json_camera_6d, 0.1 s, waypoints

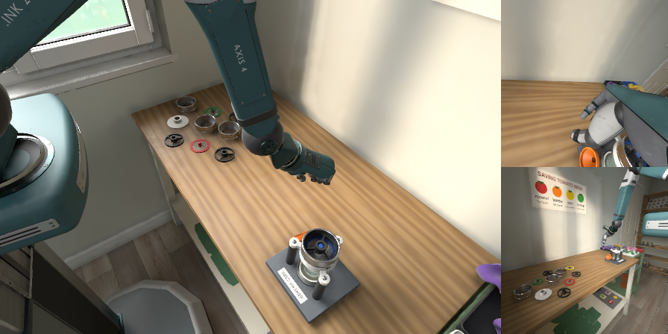R 147 28 708, 5 42 91, 99 12 -11, 14, tips 15 27 124, 15 67 125, 6 43 74. Camera 718, 0 -69 -72
{"arm": {"position": [0.147, 0.028, 0.708], "rotation": [0.154, -0.901, 0.405, 0.987, 0.119, -0.111], "gripper": 0.014, "thumb": [0.015, 0.027, 0.124], "index": [0.015, 0.067, 0.125], "middle": [0.006, 0.043, 0.074]}}

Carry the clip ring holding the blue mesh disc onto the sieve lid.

{"arm": {"position": [0.151, 0.063, 0.672], "rotation": [0.235, -0.889, 0.393, 0.969, 0.181, -0.170], "gripper": 0.013, "thumb": [0.015, 0.027, 0.124], "index": [0.016, 0.067, 0.126], "middle": [0.006, 0.043, 0.073]}}
